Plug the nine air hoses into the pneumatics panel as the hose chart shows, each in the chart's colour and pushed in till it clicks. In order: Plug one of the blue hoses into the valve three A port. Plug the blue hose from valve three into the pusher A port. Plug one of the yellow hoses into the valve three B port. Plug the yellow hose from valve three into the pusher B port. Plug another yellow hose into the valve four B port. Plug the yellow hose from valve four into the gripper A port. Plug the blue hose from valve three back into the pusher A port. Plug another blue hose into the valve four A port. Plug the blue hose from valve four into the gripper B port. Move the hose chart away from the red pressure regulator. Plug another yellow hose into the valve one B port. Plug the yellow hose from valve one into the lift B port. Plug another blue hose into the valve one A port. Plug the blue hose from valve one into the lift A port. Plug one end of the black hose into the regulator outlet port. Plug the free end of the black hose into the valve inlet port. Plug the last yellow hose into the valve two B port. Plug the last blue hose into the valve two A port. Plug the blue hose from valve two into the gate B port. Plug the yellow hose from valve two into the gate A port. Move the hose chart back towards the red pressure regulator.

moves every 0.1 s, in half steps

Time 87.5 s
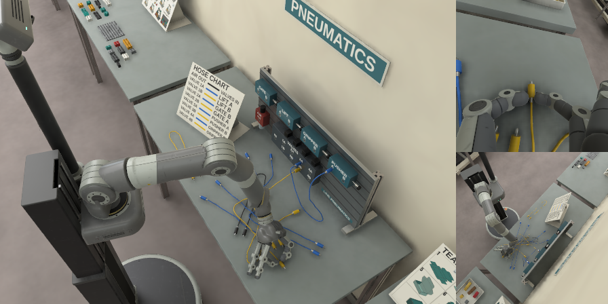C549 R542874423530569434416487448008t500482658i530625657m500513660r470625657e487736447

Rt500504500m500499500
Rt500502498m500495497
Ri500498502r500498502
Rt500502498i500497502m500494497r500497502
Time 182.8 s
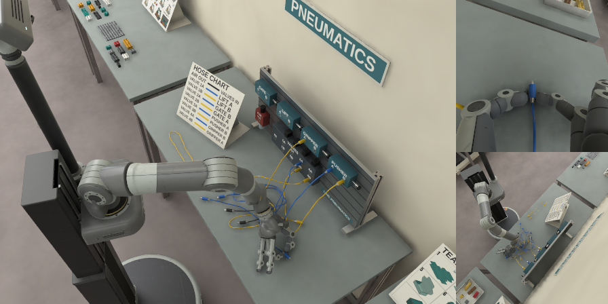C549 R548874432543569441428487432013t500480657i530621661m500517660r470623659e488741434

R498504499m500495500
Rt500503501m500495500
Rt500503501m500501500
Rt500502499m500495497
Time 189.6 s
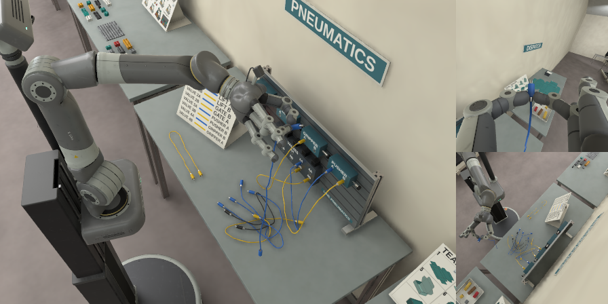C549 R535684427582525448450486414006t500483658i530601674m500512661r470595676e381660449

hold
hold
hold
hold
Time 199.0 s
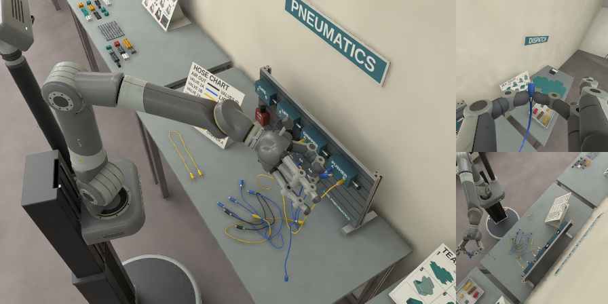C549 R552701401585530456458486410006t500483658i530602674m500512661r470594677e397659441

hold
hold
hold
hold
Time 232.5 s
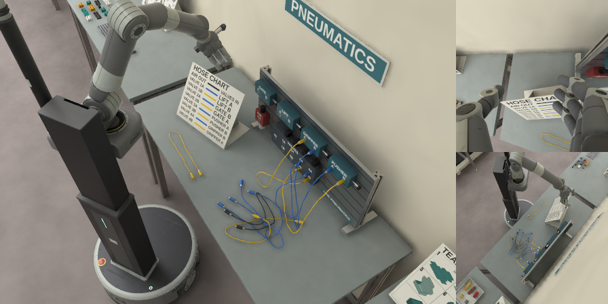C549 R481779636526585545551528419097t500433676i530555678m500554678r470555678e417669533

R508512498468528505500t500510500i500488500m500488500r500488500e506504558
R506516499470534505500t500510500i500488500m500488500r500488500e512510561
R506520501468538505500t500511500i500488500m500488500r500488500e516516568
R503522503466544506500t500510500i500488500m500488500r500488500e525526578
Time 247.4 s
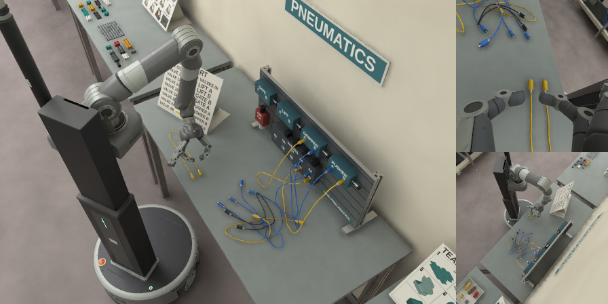C549 R456862545518569430408486462023t500476658i530625657m500522660r470625657e456719572

hold
R500502500500500500500
hold
hold
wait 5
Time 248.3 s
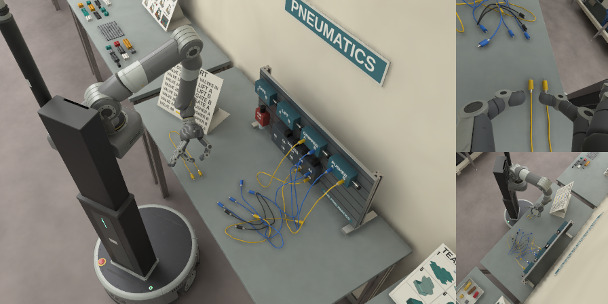C549 R456862545518569430408486462023t500476658i530625657m500522660r470625657e456719572

R501514487500498500500
R506528472
R508540465500498500500
R507546470500496500500e521546493
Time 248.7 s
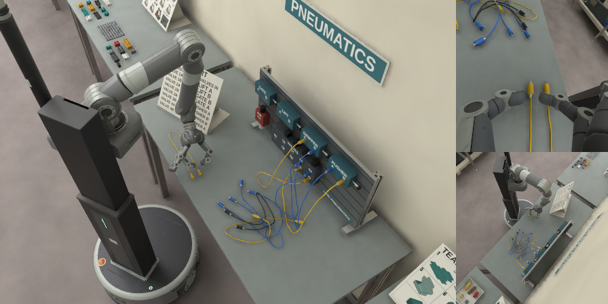C549 R457868540519569430409486462023t500476658i530625657m500522660r470625657e458724571

R502542483
R501528494
R500514500
hold
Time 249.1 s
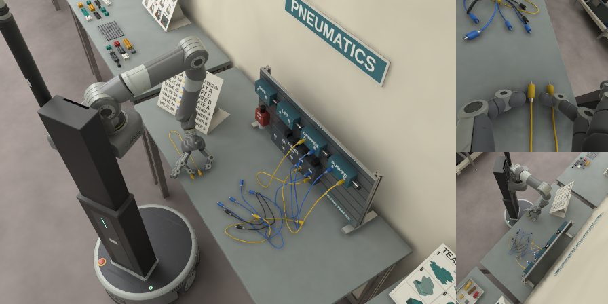C549 R457874538520568430409487460022t500477657i530625657m500522660r470625657e460730571

R498506500500500502500t500505501m500496500
hold
R496504501m500495500
Rt500503501m500495500
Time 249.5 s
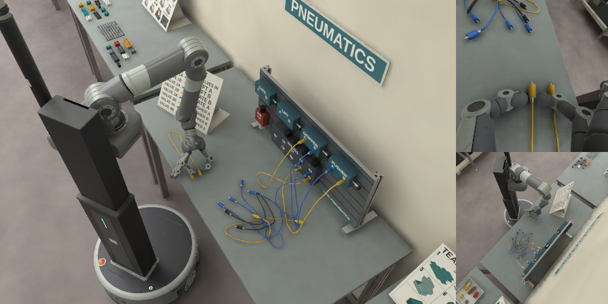C549 R458874538520569430409487460014t500481657i530625657m500519660r470625657e460730571

Rt500502501m500496500
Rt500497501m500495500
Rm500495500
R498504499
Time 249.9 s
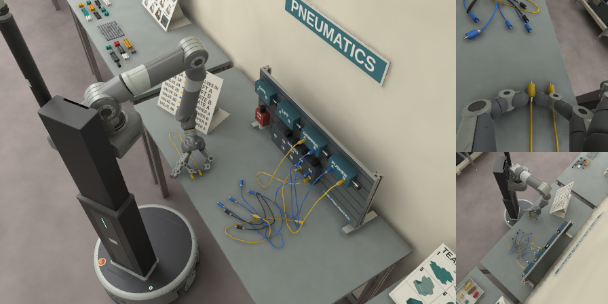C549 R457874538520569430409486460009t500481657i530625657m500513660r470625657e461730571

Rm500495500
Rt500502500i500499501m500495497
Rt500511495i500495504m500483489r500497503
Rt500518491i500493506m500473480r500493506
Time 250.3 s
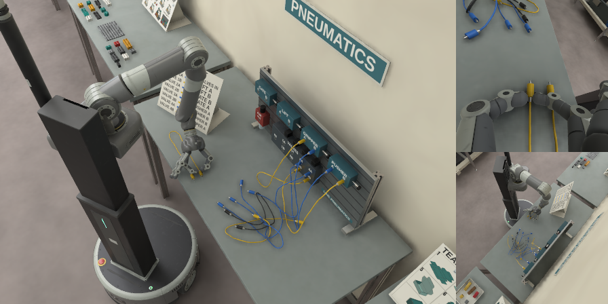C549 R457874538520569430409486460007t500481656i530624658m500511660r470624657e461730571

R498498500t500520488i500492506m500470476r500491508
R498490500t500521488i500492506m500468476r500492507
R500474500i500492506m500469477r500492506
R500454502t500517490i500492505m500474482r500490507e490456486
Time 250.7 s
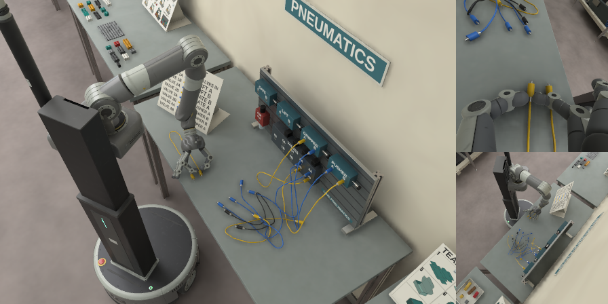C549 R457871538520569430409486460006t500482658i530614665m500511660r470614666e460727571

R500448500t500514492i500492505m500478485r500492505
R500458498t500511493i500492505m500482488r500492505
R500474500t500514492i500492505m500479486r500494504
Ri500492505r500494503
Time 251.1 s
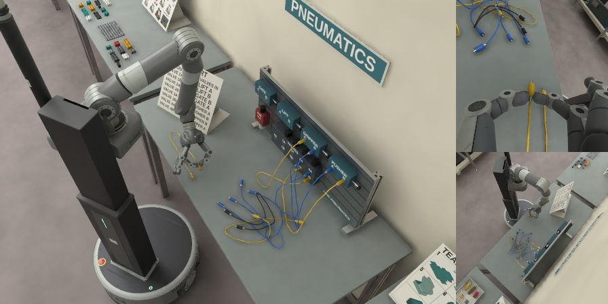C549 R457862538520569430409486460006t500482658i530605671m500511661r470605672e457718568

R500498500t500511494i500491504m500483490r500496502
Ri500491504r500499500
Rr500498501
R506498501498496500500
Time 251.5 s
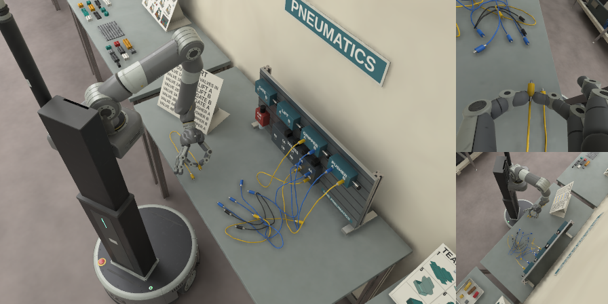C549 R457862538520569430409486460006t500482658i530595676m500511661r470601674e457718568

R515496501497490503500
R531492499496478507500
R550486496492464510500e503490485
R565480495489452513500t500513492i500501500m500480487e503488479
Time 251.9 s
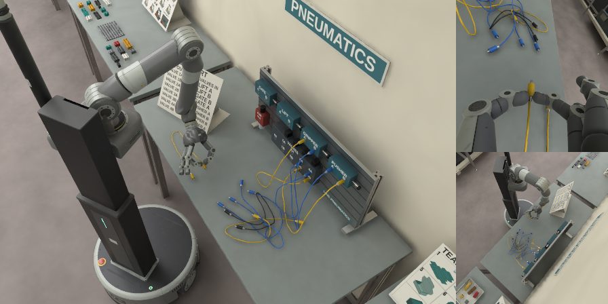C549 R464860538528567431418479446006t500482658i530594676m500511661r470599675e457717567

R575478495487444513500t500515490m500477484e500486482
R579478494484442510500t500517489m500474481e500488484
R579478494481440509500t500519487m500471478e502490483
R581476493481440509500t500521486m500469476e501488479
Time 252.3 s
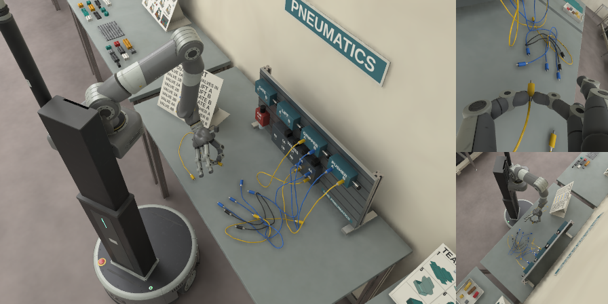C549 R482855537550563441451464421006t500482658i530595676m500511661r470599675e457714563

R581478493481440507500t500521485m500467474e504488472
R579478494480438503500e507492468
R580476491480438501500e507494461
R580476491479440499500e508494457
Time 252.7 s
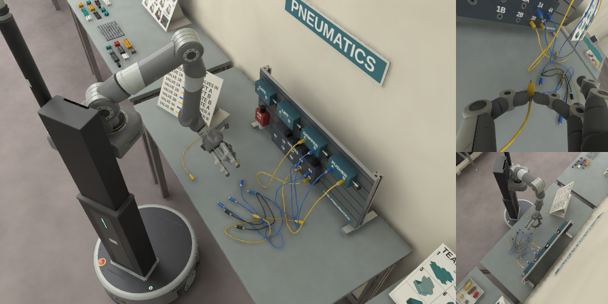C549 R501850536571557459492449414006t500482658i530595676m500511661r470599675e458712556

R580478491481440496500
R586490498482442494500
R592510507486448493500
R591530519490464494500
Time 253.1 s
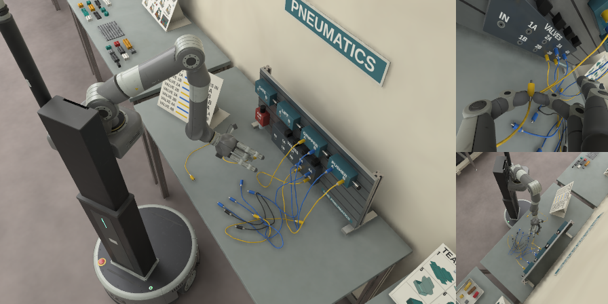C549 R520848536585551485524437426006t500482658i530595676m500511661r470599675e461714548

R584540532495484497500
R573534540500496500500
R565518540
R555506532
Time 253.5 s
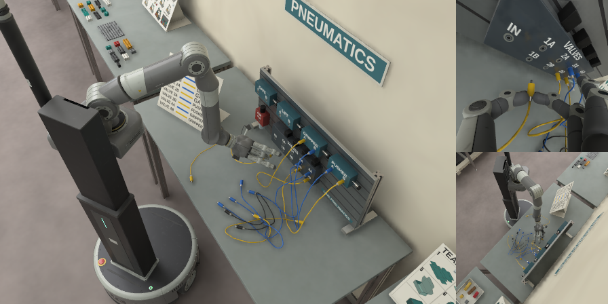C549 R537855544586549490529435429006t500482658i530595676m500511661r470599675e464723551

R538502522
R522500515
R511498510i500499500m500469476r500499500
Rt500517487i500496502m500474481r500497501
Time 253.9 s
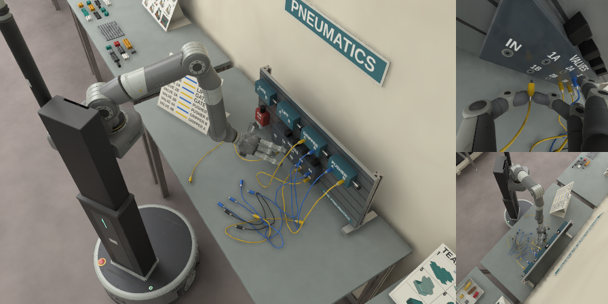C549 R543855547586550490529436429006t500482658i530594676m500511661r470599675e464724553

Rt500514490i500493503m500478486r500495502
Rt500511493m500483490r500494502
Ri500499500m500484490r500496501
R500500500i500503499
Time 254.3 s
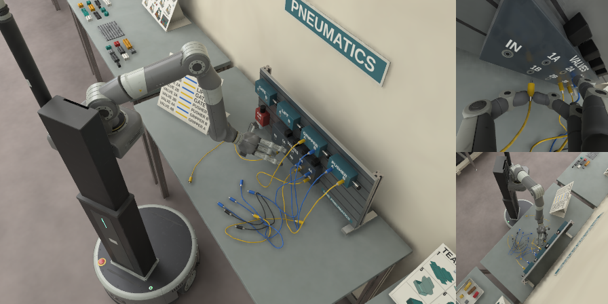C549 R543855547586550490529436429006t500482658i530588679m500511661r470592677e464724553

R505500503500498500500
R514502507501496498500i500504498r500502499
R518502508
R517502510
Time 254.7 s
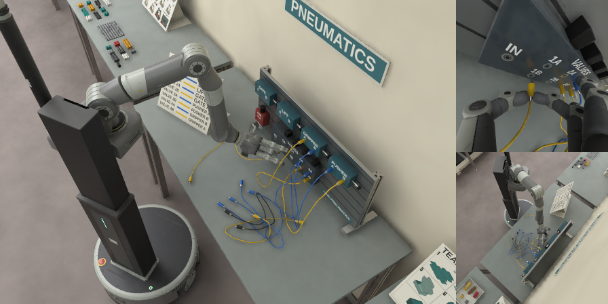C549 R546855549587549492529436429006t500482658i530593677m500511661r470593677e465725553

R515500511
R512500507
R507500503501494496500
R506498501505486488500t500513492i500501500m500481488r500501500
